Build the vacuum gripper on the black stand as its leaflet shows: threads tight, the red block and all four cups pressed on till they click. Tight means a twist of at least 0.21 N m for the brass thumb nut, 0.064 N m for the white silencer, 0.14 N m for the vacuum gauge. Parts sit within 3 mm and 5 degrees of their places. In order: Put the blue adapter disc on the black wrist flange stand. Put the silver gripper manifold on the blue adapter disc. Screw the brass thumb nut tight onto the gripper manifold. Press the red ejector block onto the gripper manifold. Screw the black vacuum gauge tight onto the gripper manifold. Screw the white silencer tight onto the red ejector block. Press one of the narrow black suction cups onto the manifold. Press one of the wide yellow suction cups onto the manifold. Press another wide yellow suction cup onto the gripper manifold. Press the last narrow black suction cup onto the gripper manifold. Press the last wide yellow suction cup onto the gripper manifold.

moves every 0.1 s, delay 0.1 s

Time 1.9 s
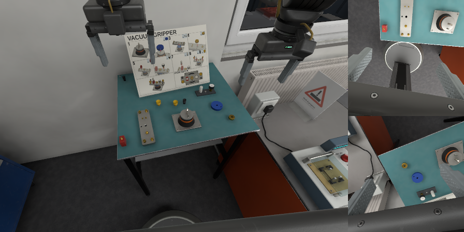C550 R565569338500600500400500491110e614492299 L473553337500600500600500509110e437468278

hold
R500497500 L500497500
R500490500e500491500 L500490500e500491500
R500481500e500482500 L500481500e500482500
R500475499e500476500 L500475499e500476499
R500475499e499476499 L499475499e501477499
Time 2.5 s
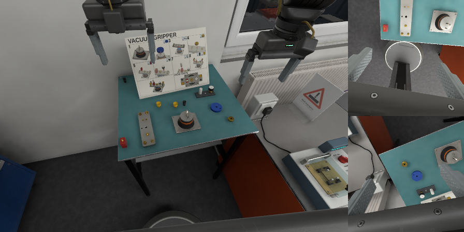C550 R565568338500600500400500491110e614493299 L473552337500600500600500509110e437469278

R499477499e500478500 L499478499e500478499
R500484500e500481502 L500484500e499480502
hold
hold
hold
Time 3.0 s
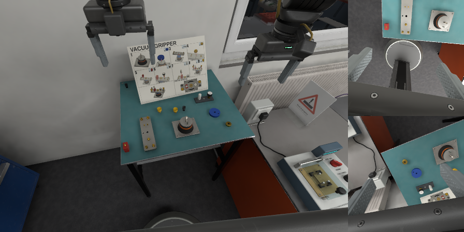C550 R566569338500600500400500491110e614492300 L473553337500600500600500509110e437468278

hold
hold
hold
B502500507
B508500523
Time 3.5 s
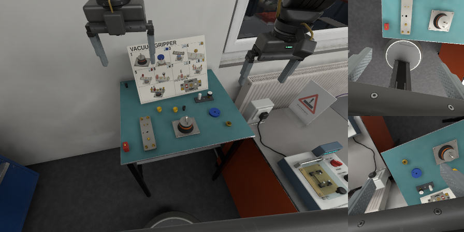C550 R565569338500600500400500491110e614492300 L473553337500600500600500509110e437468279

R498500501 L499500501 B515501542
L496501503 B519501554
R495501505 B519501555
B517501548
B512500534
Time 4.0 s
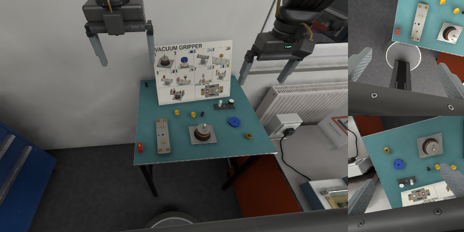C551 R565569338500600499400500491110e614492298 L472553337500600499600500509110e438468277

R503498495
L505498496
R504499497
hold
hold
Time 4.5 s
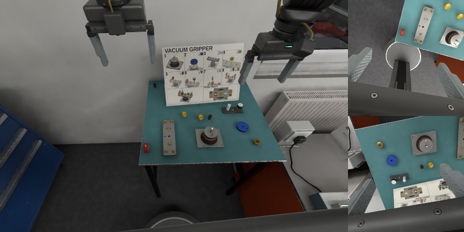C550 R565569338500600500400500491110e613492300 L473553337500600500600500509110e436468279

hold
hold
hold
hold
hold
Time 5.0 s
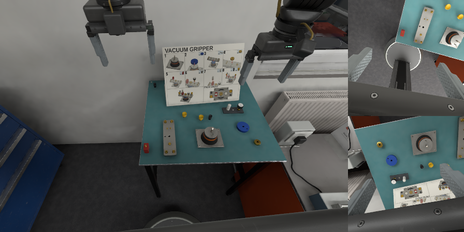C550 R565569338500600500400500491110e614492300 L473553337500600500600500509110e437468278

R504510504500488500500e499497498
R508521506500475500500e501501500
R512528508500466500500e504508504
R513530508500463500500e507516508
R514531509500462500500e509520510
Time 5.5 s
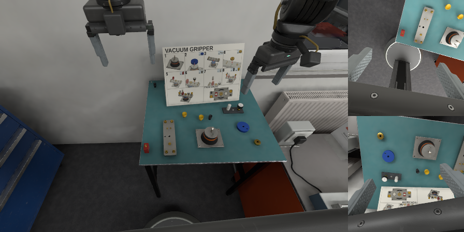C550 R570578341500600500412500452110e615495301 L473553337500600500600500509110e437468278

R513532509500462500500e509520510
R513531510500462500500e507517509
R512531509501462500500e505515507
R513531509501461500500e507519508
R513531509500462500500e510526509
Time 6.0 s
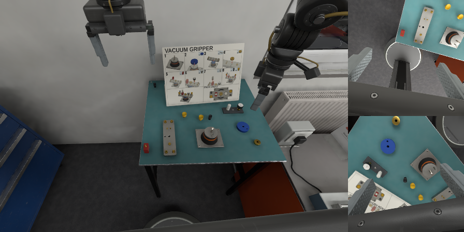C550 R575593345500600500455500411110e618502305 L473553337500600500600500509110e437468278

R514531509500462500500e510528509
R513531509500463500500e508525508
R511527508501466500500e508523506
R508521506501472500500e506520505
R505512503500484500500
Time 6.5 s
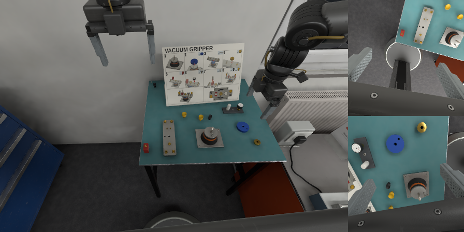C550 R582609349500600500521500402110e622517309 L473553337500600500600500509110e437468278

R502504501500494500500
hold
hold
hold
R502513503500499500465
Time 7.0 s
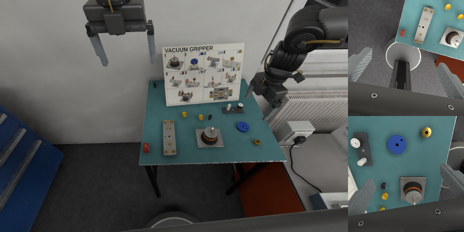C550 R583610350500600500526500403110e623518310 L473553337500600500600500509110e437468278

R504528507500496500500e501521508
R507543510500485500500e500533512
R508551513500474500500e499539513
R508554513501468500500e497538512
R508552511501468500500e496534510
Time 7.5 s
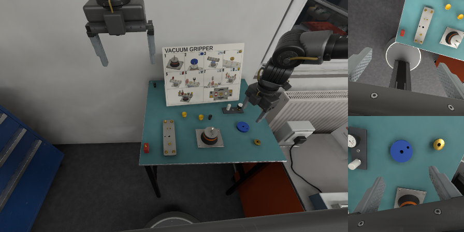C550 R586631355500600499554499416075e622533315 L473553337500600500600500509110e437468278

R506543508501473500500e497529507
R504532505501480500500e499527504
R501517503501489500500
R500506501
hold
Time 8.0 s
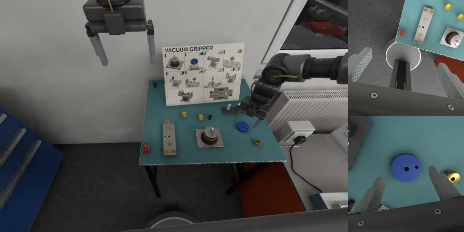C550 R587644357500600500576500435075e621543317 L473553337500600500600500509110e437468278

hold
hold
R501511499500500500497
R501522499500500500497
R501527499
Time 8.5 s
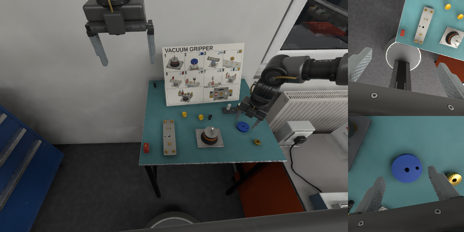C550 R588649357500600500576500435072e620545318 L473553337500600500600500509110e437468278

R500521500
R500513499
hold
hold
hold
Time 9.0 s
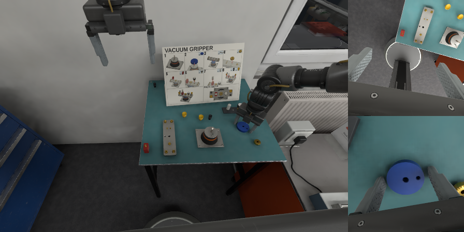C550 R588655357500600500576500435072e619549318 L473553337500600500600500509110e437468278

hold
R499500501500500500460
R499499500500500500460
R500499500500500500460
hold
R500500500
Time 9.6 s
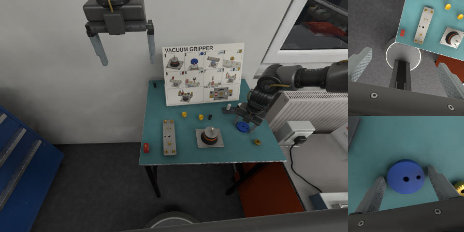C550 R588654357500600500576500435072e620549318 L473553337500600500600500509110e437468278

hold
R500500500500499500460
R500500500500500500490
R499494500500500500490
R497483499500500500490
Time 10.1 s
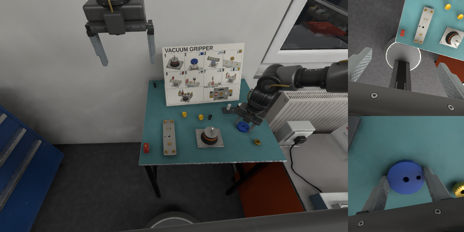C550 R588654357500600500576500435057e619549318 L473553337500600500600500509110e437468278

R490473497500504500500
R479468492500511500500
R469467488500517500500
R462469486500521500500e487483507
R459473485499521500500
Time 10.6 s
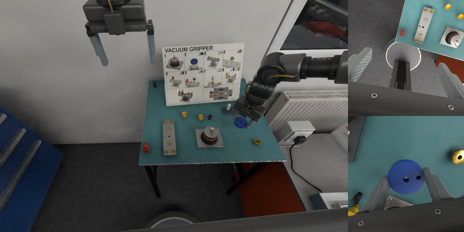C550 R576639353500600501561501421057e618541319 L473553337500600500600500509110e437468278

R457475485499521500500
R456477485499521500500
R456478485500522500500
R456482484500521500500e470485513
R457488484500520500500e465482513
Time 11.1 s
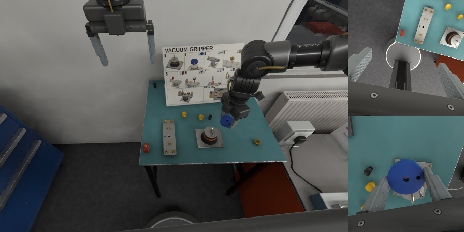C550 R557629346500600501532501405057e609537323 L473553337500600500600500509110e437468278

R464496487499517501500e469490511
R476504491499513501500e482501507
R488507495500508501500
R495506498500504500500
hold
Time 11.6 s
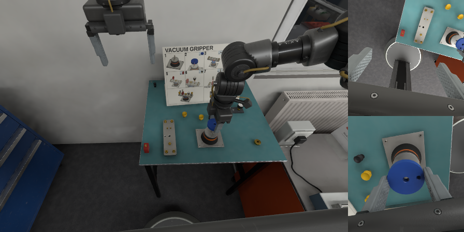C550 R544628341500600500509500400057e597533328 L473553337500600500600500509110e437468278

hold
R499500500
hold
hold
R501500500
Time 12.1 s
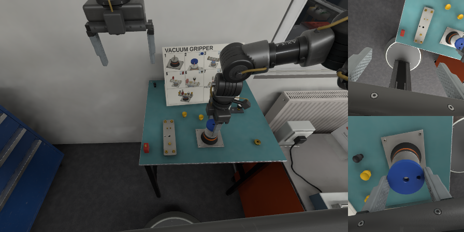C550 R543629341500600500509500400057e597534329 L473553337500600500600500509110e437468278

R501502500
R500504500500501500500
R500506500
R500506500
R500506500
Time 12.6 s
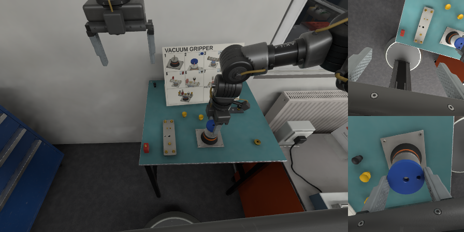C550 R544631342500600500508500400057e596535329 L473553337500600500600500509110e437468278

R500506500
R500506499
R500506499
R500506500
R500506500
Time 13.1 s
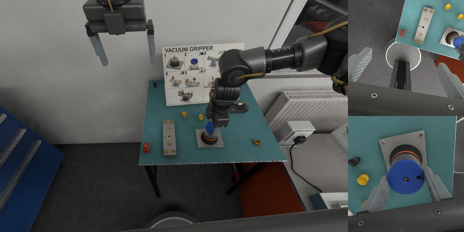C550 R543634341500600500508500400057e596537329 L473553337500600500600500509110e437468278

R500506500
R500506500
R500506500
R500505500
R500505500
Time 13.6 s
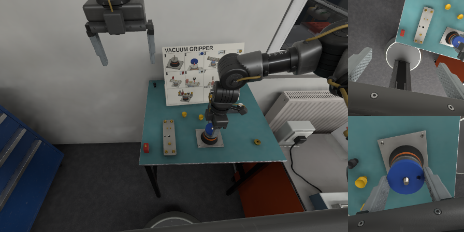C550 R543637342500600500508500400057e596540330 L473553337500600500600500509110e437468278

R500506500
R500506499
R500506499
R500506500
R500506500
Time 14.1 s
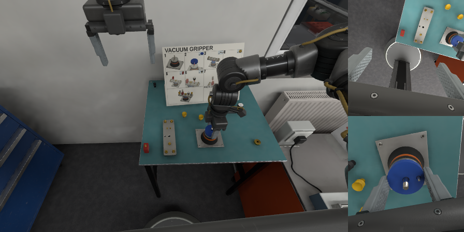C550 R544640341500600500508500400057e595542330 L473553337500600500600500509110e437468278

hold
R500500500
hold
hold
hold
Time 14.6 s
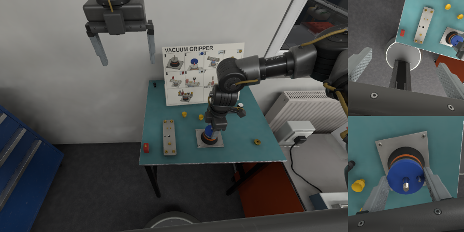C550 R544640341500600500508500400057e596542330 L473553337500600500600500509110e437468278

hold
hold
R499500500500500500515
hold
hold
hold
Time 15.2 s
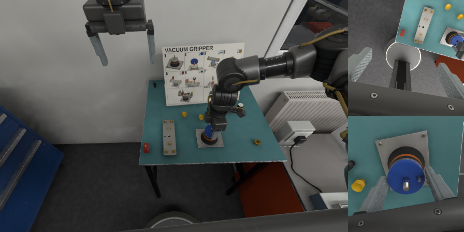C550 R543640342500600500508500400072e595543330 L473553337500600500600500509110e437468278

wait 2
R500494500 L494500497500498500500
R500482500500499500500 L483500491500495500500
R494470500500492500500 L469500485500491500500e470495490
R483465500500477500500 L457499479500487500500e453498490
R469472500500465500500 L449499475500486500500e442504491
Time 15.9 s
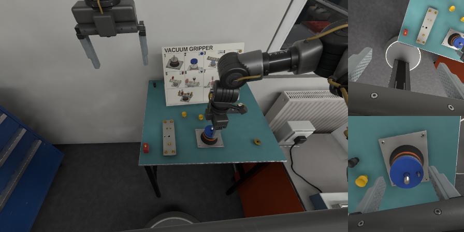C551 R542634341500600500512500401072e595538329 L466553334500600500599500515110e431467276

R458488501500460500500 L445500474500485500500e436509490
R452504501500459500500 L446501475500484500500e436514489
R451512501500459500500 L447501476500484500500e438519489
R453515501500460500500 L448500475499484500500e443519485
R453515501500460500500 L447500474499484500500e452515477
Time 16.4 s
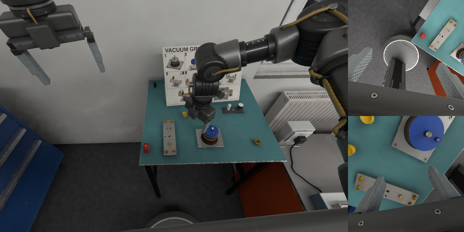C550 R523630342500600500570500429072e577533333 L441553322500600501591499541110e400472270

R453516500500460500500 L448499474499484501500e460511471
R455518500501461500500 L450500475500485501500e466510469
R461518501501464501500 L456499478500487501500
R472518501501471501500 L465500482499490500500
R484515501500480500500 L477500488499493500500
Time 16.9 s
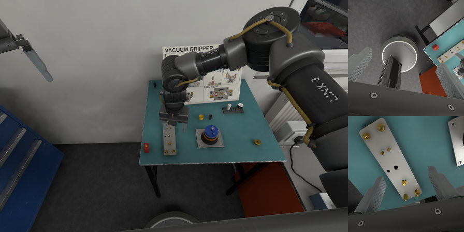C550 R499639343500600500600500495072e550539333 L414553309500600501577499564110e377480255

R494508501500490500500
hold
R501500500 L501499500500500501500
L501499500
hold
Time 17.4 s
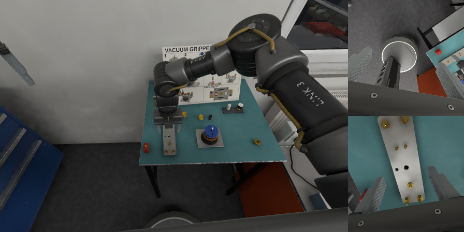C550 R496642343500600500600500508072e547540332 L410553307500600500574500568110e375480253

hold
R500508500500501500497
R501517500
R501524500
R501524500
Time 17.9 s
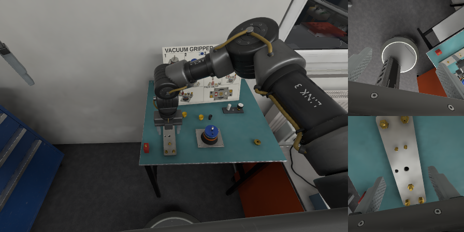C550 R496645343500600500600500507069e547542333 L410553307500600500574500568110e376480253

R500521499
R500515499
R500508500
hold
hold
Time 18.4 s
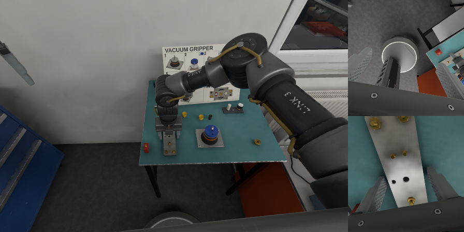C550 R496654343500600500600500507069e545549333 L410553307500600500574500568110e376480253

hold
R500500500500500500460
R500500500500500500460
R500500500500500500460
R500500500500500500460
R500500500500500500490
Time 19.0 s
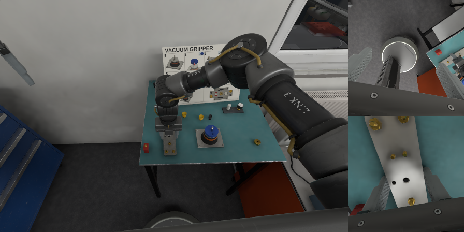C550 R496654343500600500600500507055e545550333 L410553307500600500574500568110e376480253

R500500500500500500490
R501493500500500500490
R503481500e505482501
R510469500500491500500
R521462499500476500500
R532461498500465500500
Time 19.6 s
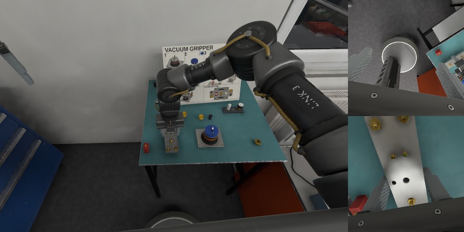C551 R499646342500600500599500515055e547543333 L410553307500600500574500567110e376480252

R538464499500461500500
R541468499500460500500
R542471499499460500500e535463493
R544475499499460499500e538471493
R545480499500460500500e544483493
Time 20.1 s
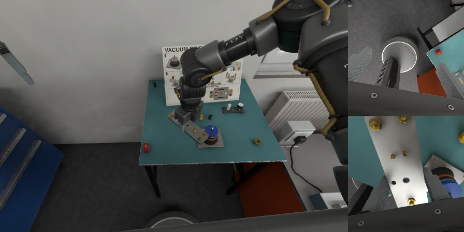C550 R520629342500600500562500579055e568522331 L410553307500600500574500568110e376480253

R547486498500460500500e551496494
R549493498500462500500e550502493
R542499499500466500500e541504493
R529506499500475500500e528510496
R515507499500483499500e517512499
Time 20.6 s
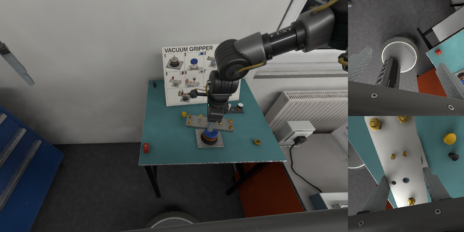C550 R541627341499600500505500600055e590522328 L410553307500600500574500568110e375480253

R507504500500491499500
R502501500500496500500
R501499500500499500500
hold
hold
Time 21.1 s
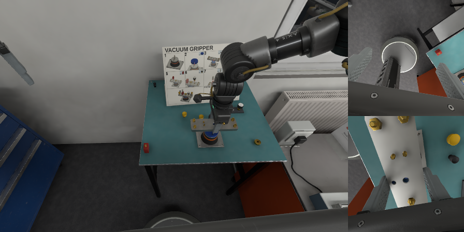C550 R543628341500600500497500600055e592524328 L410553307500600500574500568110e376480253

R500499500
hold
R500501500
R500504500
R500505499
R500505499
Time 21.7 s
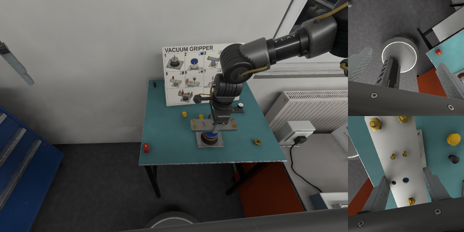C550 R543630341500600500497500600055e592526328 L410553307500600500574500568110e376480253

R500505499
R500505500
R500505500
R500505500
R500505499
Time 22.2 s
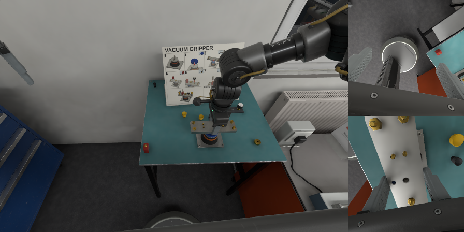C550 R543633341500600500497500600055e592528329 L410553307500600500574500568110e376480253

R500505499
R500505500
R500504500
R500504500
R500505500
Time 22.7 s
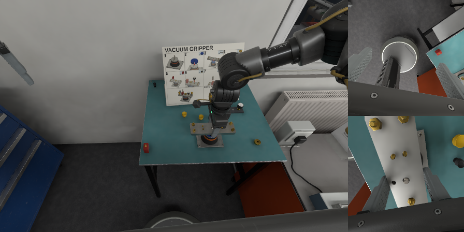C550 R543636341500600500497500600055e591530329 L410553307500600500574500568110e376480253

R500505500
R500504499
R500503499
R500499500
hold
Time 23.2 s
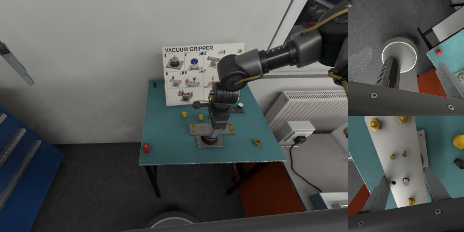C550 R543637342500600500497500600055e591531330 L410553307500600500574500568110e376480253

hold
hold
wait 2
R500500499500500500512
hold
hold
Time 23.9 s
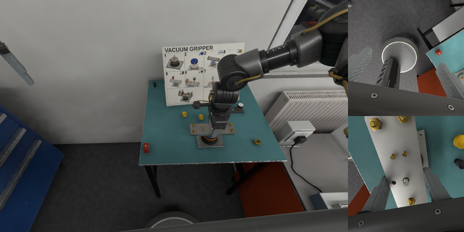C550 R543637342500600500497500600057e591531330 L410553307500600500574500568110e376480253

hold
R500494500
R501480500
R510470499
R526470496500502500500
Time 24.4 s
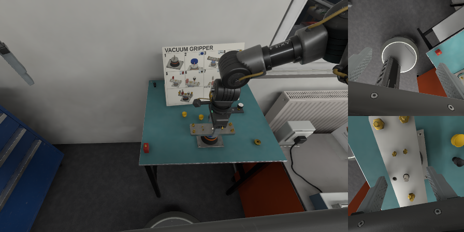C551 R544631341500600500497500600067e594527328 L410553307500600500574500568110e376480253

R542478494500503500500
R553488493500504500500e551501477
R559497492499505500500
R560503492499506500500
R557509493500505500500e549519470
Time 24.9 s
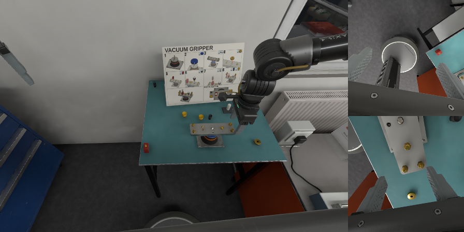C550 R567625338500600500503500600067e613525319 L410553307500600500574500568110e375480253

R552520493500505499500e543526473
R549529493500505499500
R545534495500505499500e531531477
R538533496500504500500e524531480
R526529496e515521487
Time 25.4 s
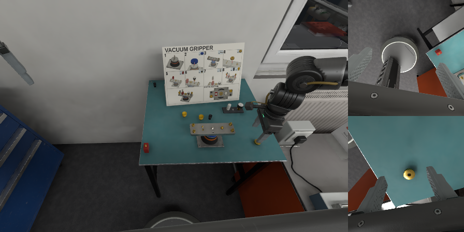C550 R592637335500600500512500599067e634537305 L410553307500600500574500568110e376480253

R514521498e507511494
Re501506499
R501503499
hold
R500499500500501500500
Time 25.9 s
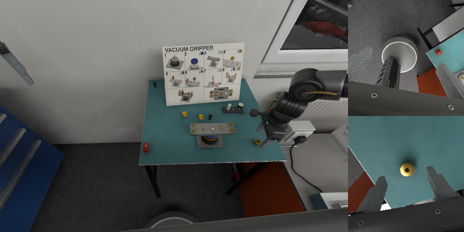C550 R597644334500600500513500599067e638544302 L410553307500600500574500567110e376480253

hold
hold
R500511501500500500474
R501522501
R501527501e498521503 Le500500501
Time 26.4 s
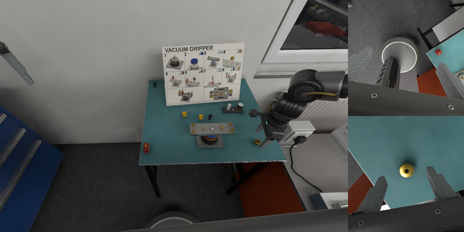C550 R597648335500600500514500599058e637546303 L410553307500600500574500568110e376480253

R501522501e499519501
R500513500
hold
hold
hold
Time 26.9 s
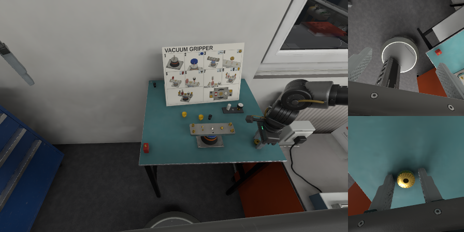C550 R597654335500600500514500599041e637551303 L410553307500600500574500568110e375480253

hold
R501500500500500500460
R501500500500500500460
R500500500500500500463
hold
